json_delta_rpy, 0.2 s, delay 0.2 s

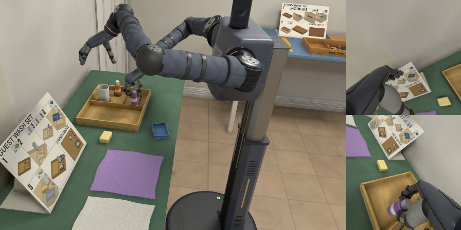R 450 -283 138, 0 0 -100, 93 36 0, 26, tips 15 26 124, 24 67 125, 7 67 125, -10 43 56, -22 42 51. L 587 -33 431, 0 0 -100, -100 0 0, 96, tips 15 12 123, 21 -106 124, 4 -106 125, -13 -107 122, -28 -104 102. Base. Camera 432 1194 975, -11 -83 -54, -99 9 6

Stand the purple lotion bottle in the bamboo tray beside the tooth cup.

{"right": {"position": {"x": 31.2, "y": -47.4, "z": -2.3}, "rotation": {"roll": 0.1, "pitch": 0.1, "yaw": -10.1}, "grip": 0.11}, "left": {"position": {"x": -0.1, "y": -0.3, "z": 0.2}}}
